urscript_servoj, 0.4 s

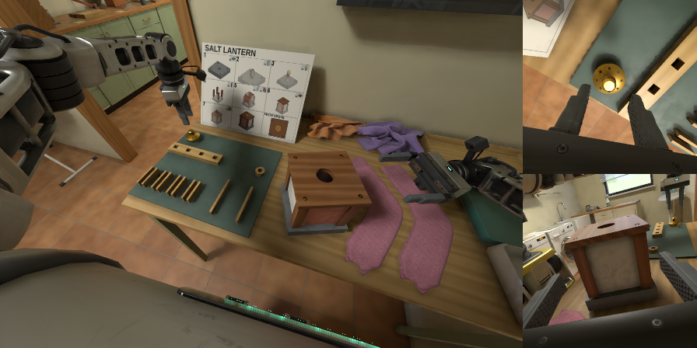R joints 57 49 -75 54 -16 102 -112, 437 -236 142, -28 96 -1, 96 28 0, 110. L joints 92 39 -109 43 105 -80 -71, 576 406 111, 0 -1 -100, -96 -29 0, 45. Torso joints 469. Base. Head 14 52. Camera 113 18 475, 60 15 -79, 24 -97 0
servoj([0.9938, 0.8555, -1.3158, 0.9359, -0.2796, 1.7726, -1.9519]) # right
rq_move(0) # right
servoj([1.6137, 0.6881, -1.9014, 0.7492, 1.8242, -1.3929, -1.2456]) # left
rq_move(151) # left
set_torso([0.469])
set_base([0.000, 0.000, 0.0000])
set_head([0.2453, 0.9064])

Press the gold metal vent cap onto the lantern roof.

servoj([0.9907, 0.8560, -1.3088, 0.9380, -0.2830, 1.7728, -1.9489]) # right
servoj([1.5622, 0.6693, -1.9369, 0.7223, 1.8537, -1.3235, -1.2585]) # left
